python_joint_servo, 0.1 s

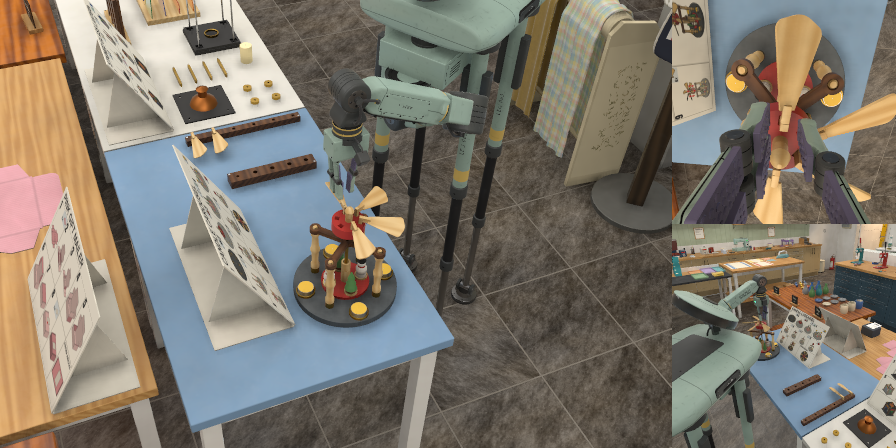R joints -61 120 68 78 64 113 -90, 706 124 290, 4 1 -100, -88 47 -3, 21. Torso joints 616. Base. Camera 1786 846 1430, -59 -41 -70, -58 81 2
arm.servo_j([-1.065, 2.102, 1.186, 1.355, 1.109, 1.976, -1.579])
arm.gripper.move(0.021)
torso.move(0.616)
base.move(0.000, 0.000, 0.000)

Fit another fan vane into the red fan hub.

arm.servo_j([-1.056, 2.099, 1.155, 1.409, 1.087, 1.976, -1.542])
